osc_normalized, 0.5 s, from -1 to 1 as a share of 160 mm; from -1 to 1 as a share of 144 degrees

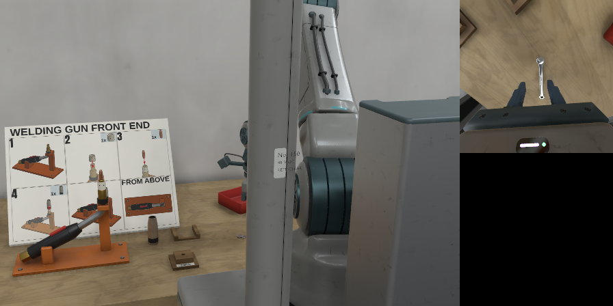R 537 -37 854, 0 1 -100, 85 -53 0, 44. Base. Camera -572 330 1373, 93 -25 -28, -26 -97 1

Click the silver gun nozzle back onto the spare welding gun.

[0.151, 0.682, 0.196, -0.001, -0.001, 0.054, 0.16, 0.000, 0.000, 0.000]
